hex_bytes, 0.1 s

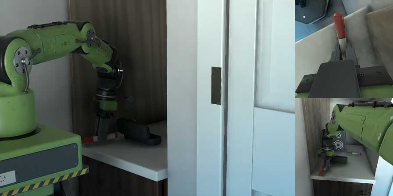R -159 425 1554, -15 99 -8, -48 -1 88, 16. Camera 451, 0 19 98, 100 1 0

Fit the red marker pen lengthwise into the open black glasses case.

8467CA7667C57F48E0E9C
